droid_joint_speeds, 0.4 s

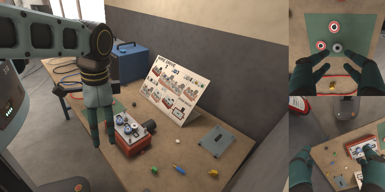R joints -19 147 40 117 -39 74 139, 380 -157 1151, 0 0 -100, 0 100 0, 112, tips 19 -66 131, 19 66 131, -19 66 131, -19 -66 131. L joints 80 78 -94 121 -99 79 -113, 388 310 920, 0 0 -100, -92 -39 0, 31, tips 18 24 131, 19 -24 131, -19 -24 131, -19 24 131. Torso joints 730. Base. Camera 388 -466 1456, 27 76 -58, 95 -29 6

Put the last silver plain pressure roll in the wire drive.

[0.00, 0.00, 0.00, 0.00, 0.00, 0.00, 0.00, 0.00, 0.000, 0.000, 0.000, 0.000, 0.000, 0.000, 0.000, 0.000, 0.000, 0.000, 0.000, 0.000, -0.19, -0.09, -0.09, -0.13, -0.17, -0.23, 0.02, 0.72, 0.000, 0.000, 0.000, 0.000, 0.000, 0.000, 0.000, 0.000, 0.000, 0.000, 0.000, 0.000, 0.000, 0.000, 0.000, 0.000]
